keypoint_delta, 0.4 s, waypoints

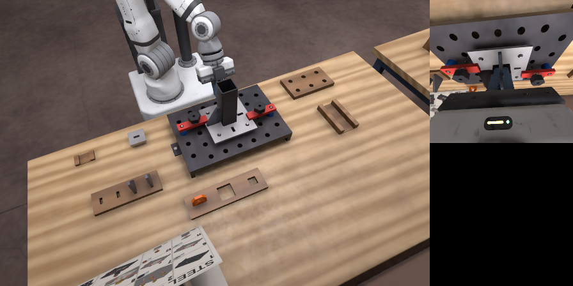R -9 624 590, 16 90 -39, 92 0 39, 7. Base. Camera 1522, -4 83 55, 100 5 0

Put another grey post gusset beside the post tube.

R500510500507499503494499497 B500500500
